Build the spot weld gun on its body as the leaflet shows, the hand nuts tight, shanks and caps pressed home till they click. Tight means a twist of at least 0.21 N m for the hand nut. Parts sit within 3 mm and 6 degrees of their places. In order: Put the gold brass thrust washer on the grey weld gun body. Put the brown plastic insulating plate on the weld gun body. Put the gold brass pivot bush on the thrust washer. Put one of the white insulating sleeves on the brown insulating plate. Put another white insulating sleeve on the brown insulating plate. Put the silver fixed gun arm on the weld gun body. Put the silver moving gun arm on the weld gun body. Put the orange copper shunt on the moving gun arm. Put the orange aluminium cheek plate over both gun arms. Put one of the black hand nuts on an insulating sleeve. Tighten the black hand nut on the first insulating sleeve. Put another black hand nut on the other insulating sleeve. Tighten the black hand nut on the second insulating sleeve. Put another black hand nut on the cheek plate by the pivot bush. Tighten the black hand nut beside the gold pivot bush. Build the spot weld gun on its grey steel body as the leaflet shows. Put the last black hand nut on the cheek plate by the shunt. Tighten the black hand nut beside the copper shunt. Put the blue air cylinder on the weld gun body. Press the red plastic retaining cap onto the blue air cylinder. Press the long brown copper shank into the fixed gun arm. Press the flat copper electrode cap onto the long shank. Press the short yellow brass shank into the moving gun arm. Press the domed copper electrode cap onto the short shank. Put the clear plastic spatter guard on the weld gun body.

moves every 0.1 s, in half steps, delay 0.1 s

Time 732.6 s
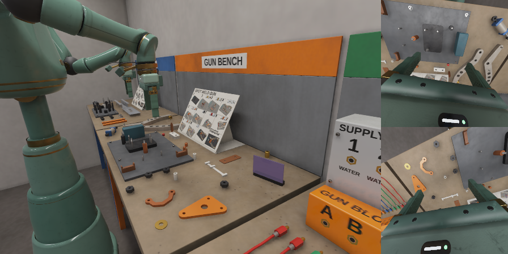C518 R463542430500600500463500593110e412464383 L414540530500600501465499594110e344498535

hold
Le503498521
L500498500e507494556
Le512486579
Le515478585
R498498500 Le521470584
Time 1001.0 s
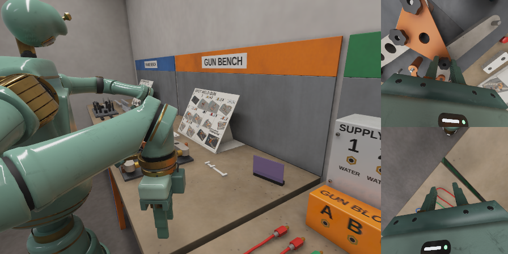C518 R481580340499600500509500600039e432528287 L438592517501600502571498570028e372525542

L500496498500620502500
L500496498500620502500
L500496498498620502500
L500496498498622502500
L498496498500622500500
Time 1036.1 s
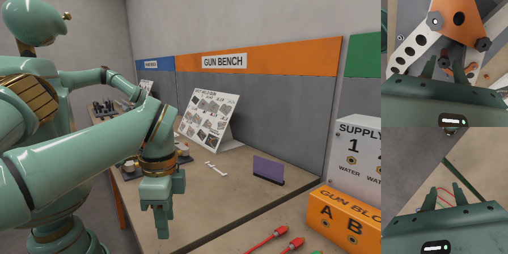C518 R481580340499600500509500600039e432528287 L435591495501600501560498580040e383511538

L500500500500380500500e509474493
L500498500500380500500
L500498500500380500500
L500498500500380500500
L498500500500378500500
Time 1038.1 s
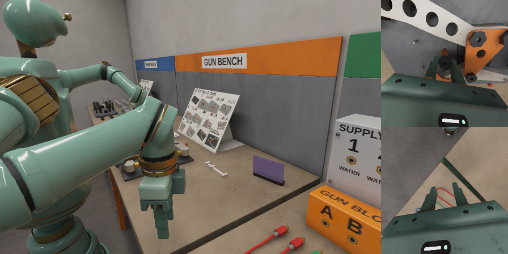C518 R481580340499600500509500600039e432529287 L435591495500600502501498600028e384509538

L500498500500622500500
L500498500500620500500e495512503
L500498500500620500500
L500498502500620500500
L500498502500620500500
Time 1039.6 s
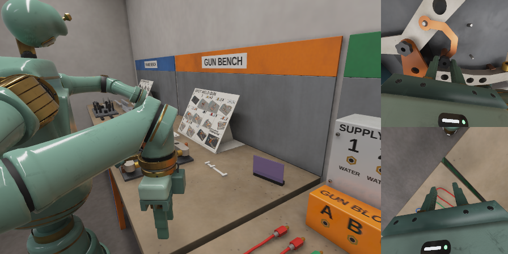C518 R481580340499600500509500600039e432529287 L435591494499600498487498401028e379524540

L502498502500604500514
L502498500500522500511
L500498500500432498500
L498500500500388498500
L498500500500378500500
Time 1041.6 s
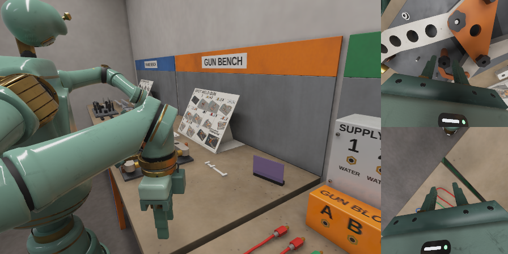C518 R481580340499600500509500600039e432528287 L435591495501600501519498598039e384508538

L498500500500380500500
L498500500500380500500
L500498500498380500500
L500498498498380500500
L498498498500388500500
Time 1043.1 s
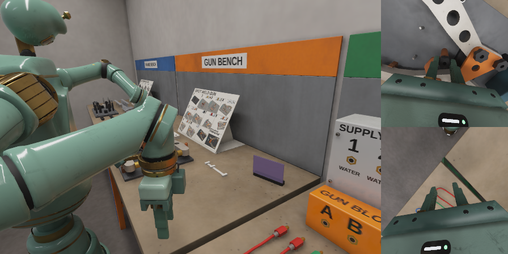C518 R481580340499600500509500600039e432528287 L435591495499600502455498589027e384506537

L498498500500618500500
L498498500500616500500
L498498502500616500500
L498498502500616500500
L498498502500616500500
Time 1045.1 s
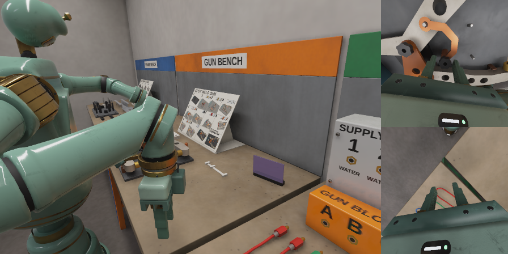C518 R481580340499600500509500600039e432528287 L435591495500600499518499402039e380522540

L500500500500382500500
L500500500500384500500
L500500500500384500500
L500500498500390500500
L498498498500430500500
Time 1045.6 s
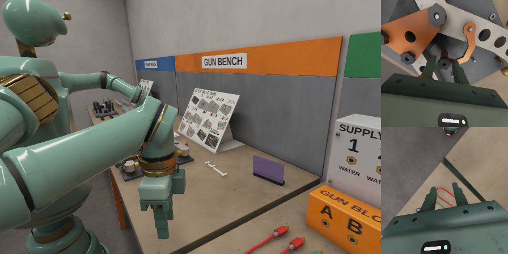C518 R481580340499600500509500600039e432528287 L436591495501600500595499470039e381517539

L498498500
hold
hold
L500500500500534500460
L500500500500566500500
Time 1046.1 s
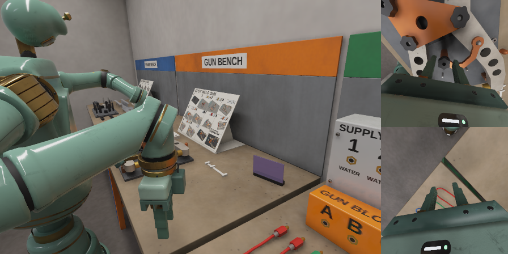C518 R481580340499600500509500600039e432528287 L435591495501600500599499487039e381517539

L500498500500578500500
L500498500500578500500
L500498500500578498500
L500498500500574498500
L500498500500564500500
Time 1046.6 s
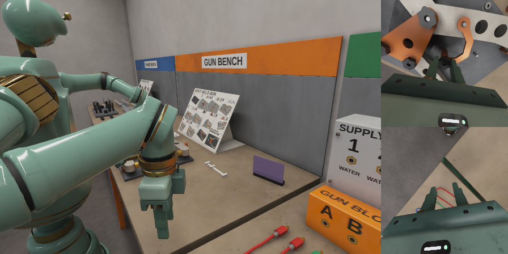C518 R481580340499600500509500600039e432528287 L435592495501600499572499430028e380520540

L500498500500552500500
L500498500500532500500
hold
hold
L498498500500516500500
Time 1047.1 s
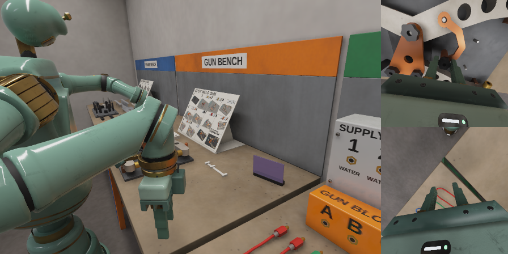C518 R481580340499600500509500600039e432528287 L436592495501600499541499409028e380522540

L498498500500530500500
L498498500500536500500e500498500
L498498500500534500500
L498498500500522500500
hold
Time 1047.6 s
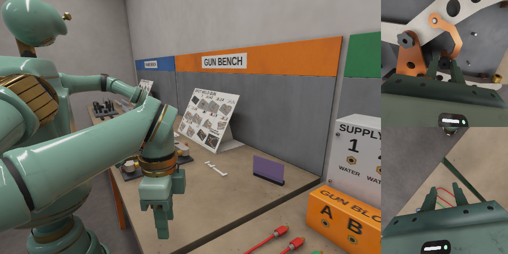C518 R481580340499600500509500600039e432528287 L436591494500600499518499402028e380522540

hold
L498500500500516500500
L498500500500532500500
L498500500500538500500
L500500500500538500500
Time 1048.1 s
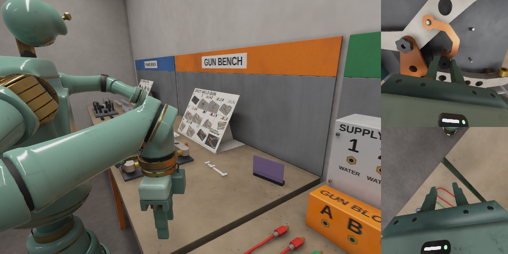C518 R481580340499600500509500600039e432528287 L435591494500600499502499400027e380523540

L500500500500542500500
L498498500500540500500
L498498502500526500500
hold
hold
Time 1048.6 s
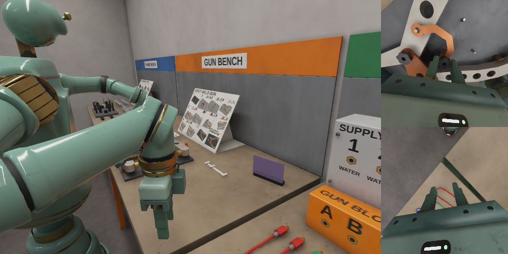C518 R481580340499600500509500600039e432528287 L435591494500600498474498403028e379524540

L500498500500502500515
L500498500500502500511
hold
hold
hold
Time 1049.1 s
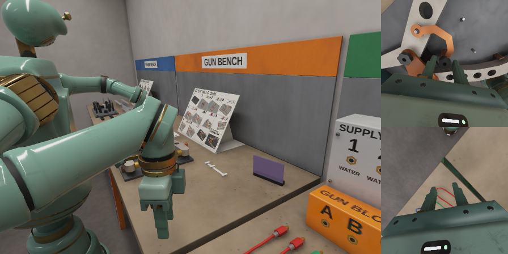C518 R481580340499600500509500600039e432528287 L435591494500600498473498404039e379524540

hold
L498474500
L495448505500498500517
L475446530500494500500
L453460557500486500500
L438478575500470500500
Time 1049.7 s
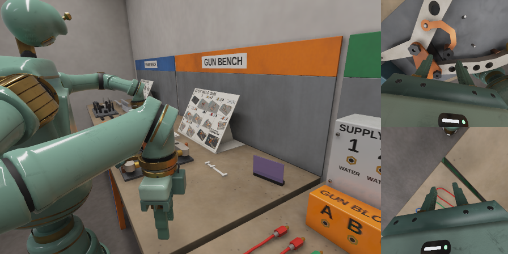C518 R481580340499600500509500600039e432528287 L430581500500600499478499402056e371519543

L430492582500456500500
L430500584500450502500
L432502584500446502500
L430504584502446502500
L426506584502446500500
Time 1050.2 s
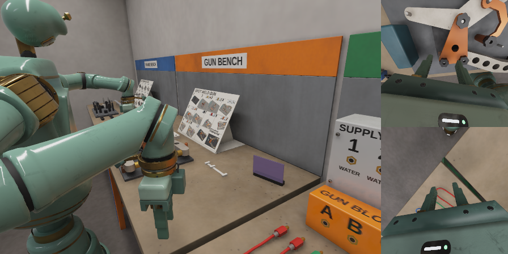C518 R481580340499600500509500600039e432528287 L414581520501600498518498402056e348518545

L424506583500444500500
L426504584500444502500
L430506582502446502500
L431508580502446500500
L429508580500446500500
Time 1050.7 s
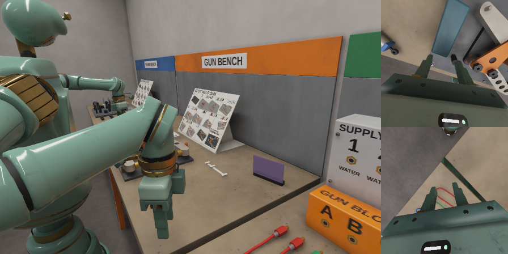C518 R481580340499600500509500600039e432528287 L393583545501600499568498427056e320518539

L429508580500446500500
L431506580502446502500
Re498500500 L432506583502446502500e468506483
L432510583500446500500
L432514583500448500500
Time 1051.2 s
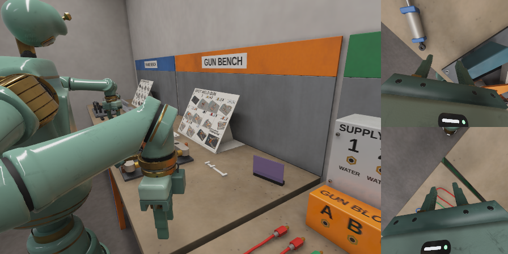C518 R481580340499600500509500600039e432528287 L374585567502600499595498469056e310518533

L432520584502456500500
L439522579502468500500
L455528556502484502500
L477534531502494500500
L492536513
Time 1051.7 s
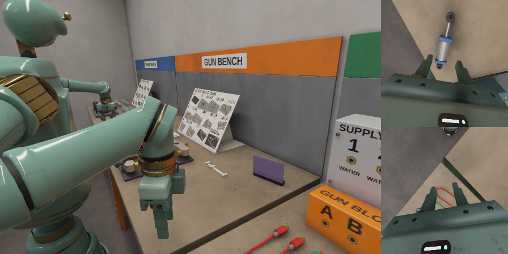C518 R481580340499600500509500600039e432528287 L360592584502600499600498495056e310518533

L499534504
L502520500
hold
hold
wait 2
L496518499
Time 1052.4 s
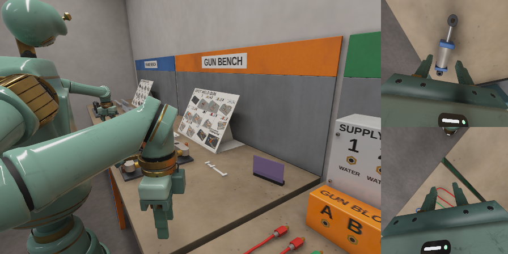C518 R481580340499600500509500600039e432528287 L360597584502600500600498494056e311519534

L494536497500500502500
L496544497
L498540500
L500532500
L500520498
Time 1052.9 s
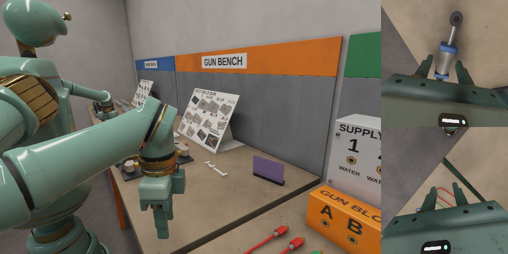C518 R481580340499600500509500600039e432528287 L359606584501600499600499494056e315520536

L500510498
hold
hold
L500498500502500500460
L500498500502500500460
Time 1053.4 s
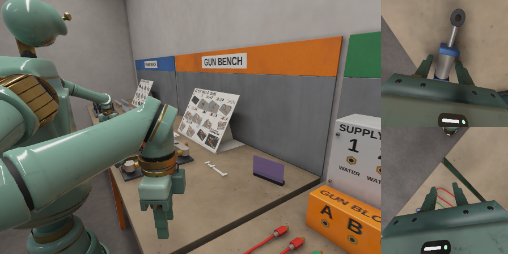C518 R481580340499600500509500600039e432528287 L359608584501600500600499494054e315520536

L500498500500500500461
hold
hold
hold
L500474498
L505450493500504500500
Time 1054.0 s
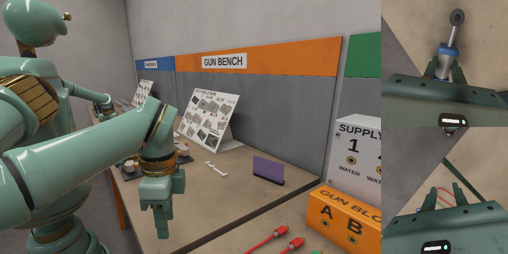C518 R481580340499600500509500600039e432528287 L359608584501600500600499494033e315520536

L522434479500512500500
L542428462500522500500
L557434448498534500500
L566446440498542500500
L571458436498544500500
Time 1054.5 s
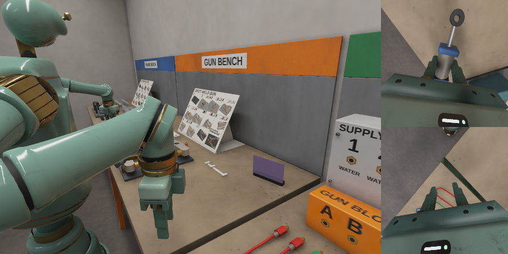C518 R481580340499600500509500600039e432528287 L369591575501600500597499475033e311518534

L573464435498544500500
L573466433498544500500
L571466432500544500500
L571470432500544500500
L573472433498544500500
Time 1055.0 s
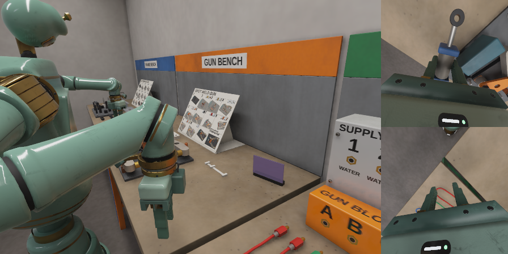C518 R481580340499600500509500600039e432528287 L388582557501600500579499438033e320518539

L576476431498544500500e559494523
L574482429500542498500e561490522
L571496432500536498500
L564512439498528500500
L543528460498516500500
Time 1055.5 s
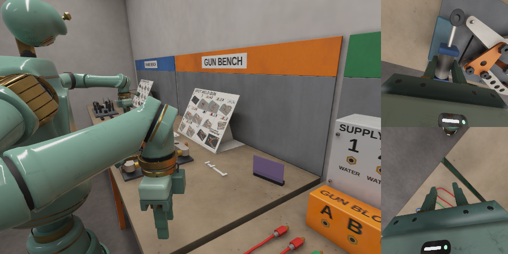C518 R481580340499600500509500600039e432528287 L406579541501600499553499415033e334517543

L517536482500506498500
L503536496500502498500
L498532500
L500520502
hold
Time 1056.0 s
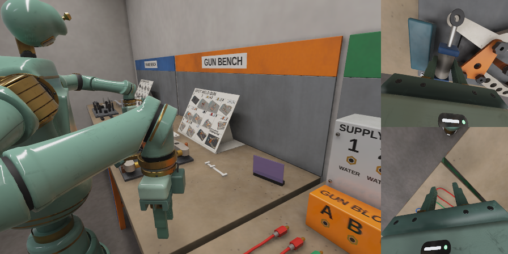C518 R481580340499600500509500600039e432528287 L412588536501600499546499411033e341520544

hold
hold
hold
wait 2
L498498498
L499500496
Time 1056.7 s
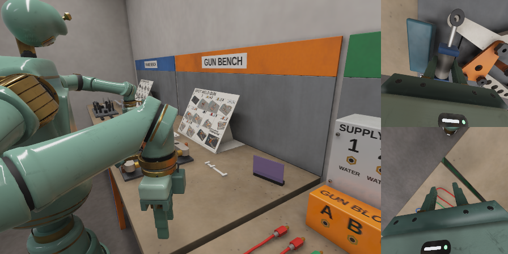C518 R481580340499600500509500600039e432528287 L412589536501600499546499411033e341520544

hold
L498502498
L500504498
L500506500
L500508500
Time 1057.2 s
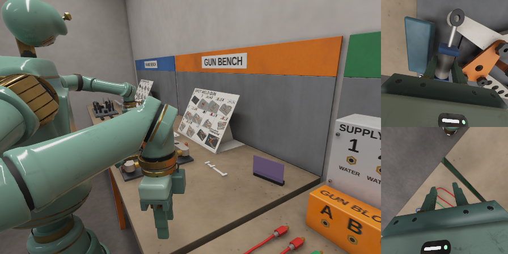C518 R481580340499600500509500600039e432528287 L412590535501600499546499411033e341520544

L500508500
L500506500
L500506500500498498500
L498508500
L498508498
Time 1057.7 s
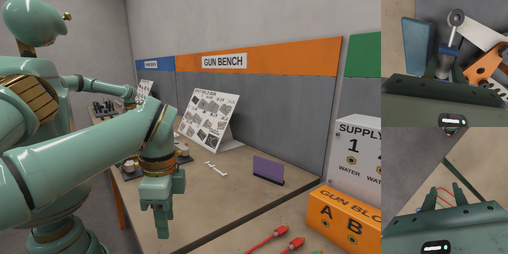C518 R481580340499600500509500600039e432528287 L412592536501600499546499411033e341521544

L500508498
L500508498
L500508498
L500508500
L500506500
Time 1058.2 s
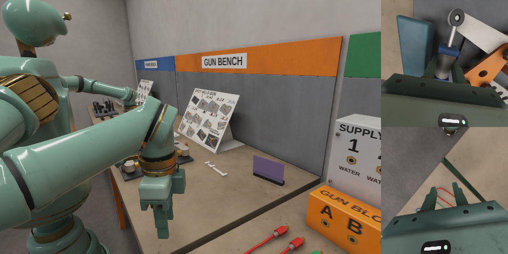C518 R481580340499600500509500600039e432528287 L412596536501600499547499412033e342522544

L500506500500500500500
L500508500
L500498500
hold
hold
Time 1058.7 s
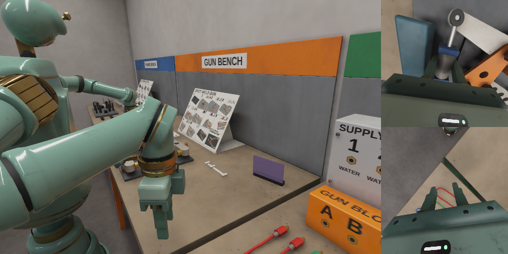C518 R481580340499600500509500600039e432528287 L412596536501600499547499412033e342522544

hold
hold
hold
L498500498500500500514
L498500498500500500511
hold
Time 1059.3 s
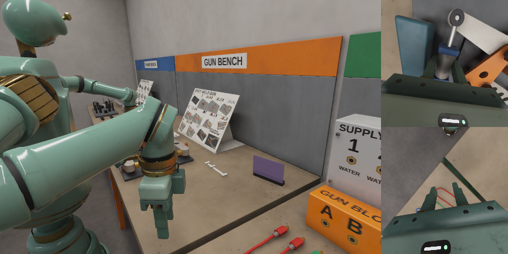C518 R481580340499600500509500600039e432528287 L412596535501600499547499412047e342522544

hold
hold
hold
L500478500
L502454502
L511438508
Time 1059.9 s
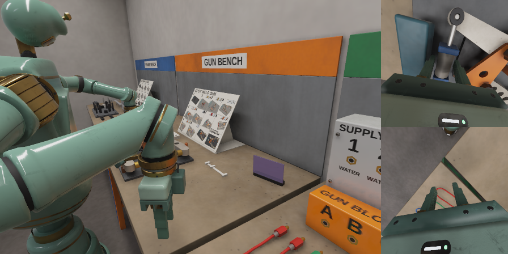C518 R481580340499600500509500600039e432528287 L412593536501600499547499412044e341521544

L527436518
L553460535
L571492550500500502496
L580512555
L580520555
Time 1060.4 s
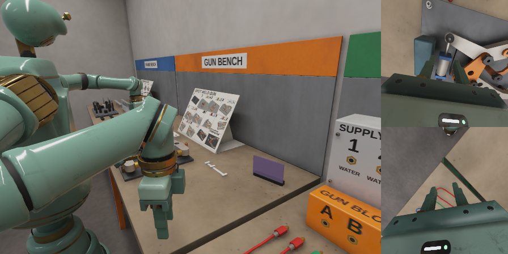C518 R481580340499600500509500600039e432528287 L424584544500600499547499412040e355520545

L580524555e585510489
L578528555
L575534550
L564544542
L544544527
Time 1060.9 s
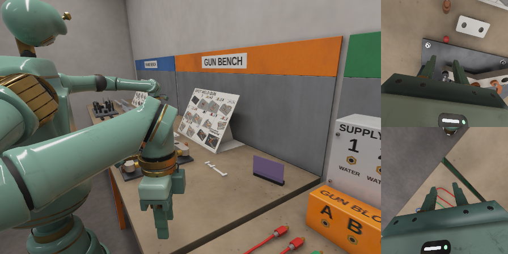C518 R481580340499600500509500600039e432528287 L445591558500600498547498412040e378525540

L522540512
L507536505
L500532502
L498522500
hold
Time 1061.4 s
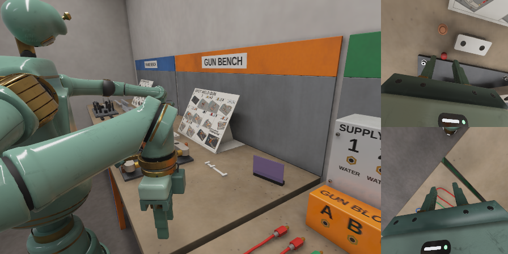C518 R481580340499600500509500600039e432528287 L449601561500600499547499412040e382530538

hold
hold
hold
L500512502
L498526502
L498532502
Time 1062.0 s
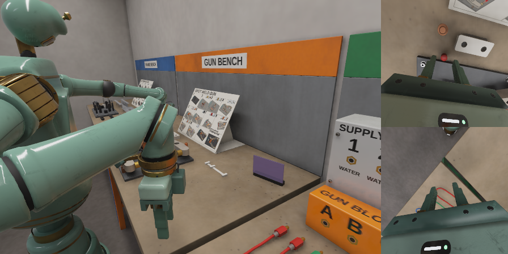C518 R481580340499600500509500600039e432528287 L449603561501600499547499412040e383531537

L500528500
L500520500
L500512500
L500506500500498500500
hold
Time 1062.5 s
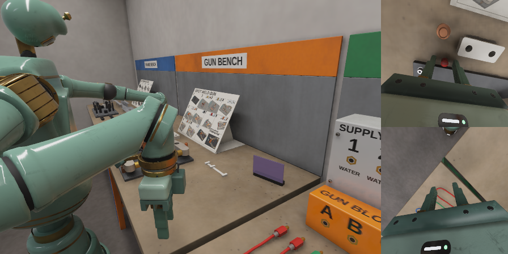C518 R481580340499600500509500600039e432528287 L449609561500600499547499412040e384534536

hold
L498498498500500500460
hold
hold
hold
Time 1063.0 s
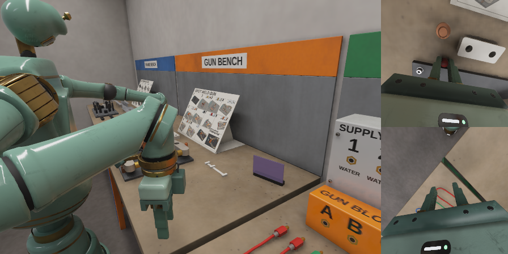C518 R481580340499600500509500600039e432528287 L449609561500600499547499412016e384534536

hold
hold
L500474500
L496446497e486466514
L482424487e464452525
L463418476
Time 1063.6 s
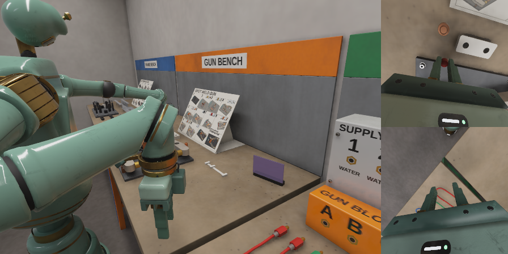C518 R481580340499600500509500600039e432528287 L448600560501600499547499412016e380528539

L442424467
L430434459
L419450449
L416462444
L414472444
